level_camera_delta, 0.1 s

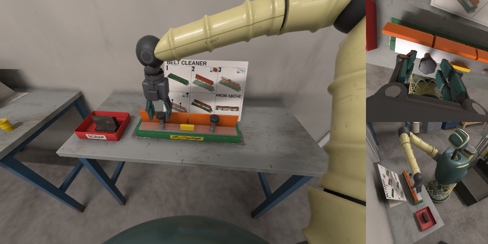R -93 343 435, 0 100 0, 99 0 -11, 57. Camera 1286, 0 66 75, 100 0 0

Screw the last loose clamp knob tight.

R500501500500448500500
